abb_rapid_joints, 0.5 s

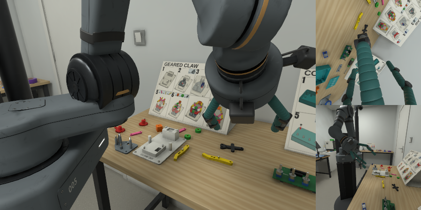R joints -34 69 9 139 38 72 38, 477 154 228, 31 68 -66, -75 60 26, 118. Torso joints 745. Base. Camera 324 -262 399, -9 94 -34, 100 8 -4
MoveAbsJ [-33.7,68.6,9.3,138.5,38.1,71.6,37.5], vmax, fine, tool0;
g_MoveTo 117.8;
Set_torso [745.4];
Set_base [0.0,0.0,0.0];

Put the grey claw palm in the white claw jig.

MoveAbsJ [-62.8,85.2,2.6,137.3,27.3,61.2,21.4], vmax, fine, tool0;
g_MoveTo 51.5;
Set_base [0.0,-0.1,0.0];
